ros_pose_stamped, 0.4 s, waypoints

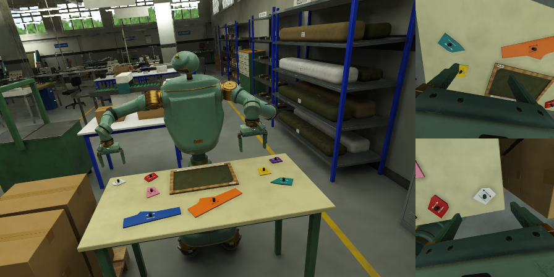R 249 -512 135, 0 0 -100, 1 -100 0, 110. L 504 250 234, 1 0 -100, 1 -100 0, 110. Base. Camera 1559 -68 768, -92 9 -39, 13 99 -9
right_pose: {position: {x: 0.2493, y: -0.5117, z: 0.1349}, orientation: {x: -1.000, y: -0.004, z: 0.000, w: 0.001}}
right_gripper: {position: 0.1100}
left_pose: {position: {x: 0.5037, y: 0.2496, z: 0.2344}, orientation: {x: 1.000, y: 0.004, z: 0.003, w: 0.001}}
left_gripper: {position: 0.1100}
base: {forward: 0.0000, left: 0.0000, turn_left: 0.000}

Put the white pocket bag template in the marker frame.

right_pose: {position: {x: 0.2487, y: -0.5112, z: 0.1114}, orientation: {x: -1.000, y: -0.004, z: 0.000, w: 0.001}}
left_pose: {position: {x: 0.5041, y: 0.2495, z: 0.2326}, orientation: {x: 1.000, y: 0.004, z: 0.001, w: 0.002}}
base: {forward: 0.0002, left: 0.0000, turn_left: 0.000}
